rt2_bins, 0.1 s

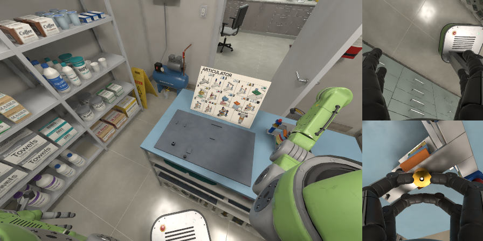R 379 -671 111, -7 -3 -100, 42 -91 0, 19, tips 20 -18 130, 18 17 130, -18 4 131, -18 -5 130. L 202 461 87, 0 0 -100, 0 -100 0, 126, tips 18 74 147, 18 -74 147, -18 -74 147, -18 74 147. Base. Head -10 50. Camera 107 -15 701, 63 -11 -77, -17 -98 0

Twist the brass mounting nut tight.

0 128 128 127 128 128 118 253 128 128 128 128 128 128 128 128 128 128 128 128 128 128 128 128 128 128 0 128 128 128 128 128 128 128 128 128 128 128 128 128 128 128 128 128
